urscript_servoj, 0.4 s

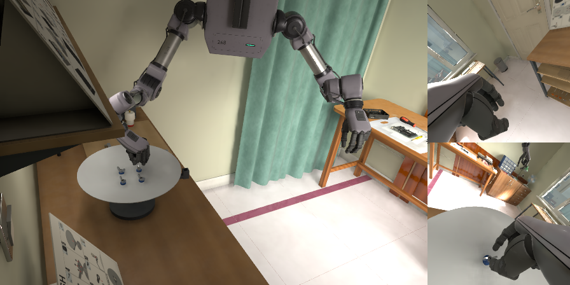R joints 23 22 82 59 -101 -78, 498 -325 175, -1 1 -100, 10 99 0, 6, tips 15 32 124, 22 62 126, 5 43 74, -11 40 66, -27 37 59. L joints -1 43 124 27 -82 33, 461 419 307, 0 0 -100, -98 -20 0, 23, tips 15 -28 124, 22 -66 125, 5 -65 125, -11 -40 66, -27 -38 60. Torso joints 630. Base. Camera 1473 -63 857, -87 1 -50, -5 99 9
servoj([0.4007, 0.3886, 1.4302, 1.0345, -1.7629, -1.3650]) # right
rq_move(239) # right
set_thumb([0.015, 0.032, 0.124]) # right
set_index([0.022, 0.062, 0.126]) # right
set_middle([0.005, 0.043, 0.074]) # right
set_ring([-0.011, 0.040, 0.066]) # right
set_little([-0.027, 0.037, 0.059]) # right
servoj([-0.0238, 0.7476, 2.1657, 0.4658, -1.4327, 0.5733]) # left
rq_move(194) # left
set_thumb([0.015, -0.028, 0.124]) # left
set_index([0.022, -0.066, 0.125]) # left
set_middle([0.005, -0.065, 0.125]) # left
set_ring([-0.011, -0.040, 0.066]) # left
set_little([-0.027, -0.038, 0.060]) # left
set_torso([0.630])
set_base([0.000, 0.000, 0.0000])

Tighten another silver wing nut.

servoj([0.2966, 0.4102, 1.5107, 1.0119, -1.5659, -1.1438]) # right
rq_move(244) # right
set_thumb([0.015, 0.033, 0.124]) # right
set_index([0.022, 0.060, 0.125]) # right
set_middle([0.005, 0.044, 0.073]) # right
servoj([-0.0260, 0.7490, 2.1669, 0.4659, -1.4320, 0.5748]) # left
set_ring([-0.012, -0.040, 0.066]) # left
set_base([0.000, 0.000, 0.0001])
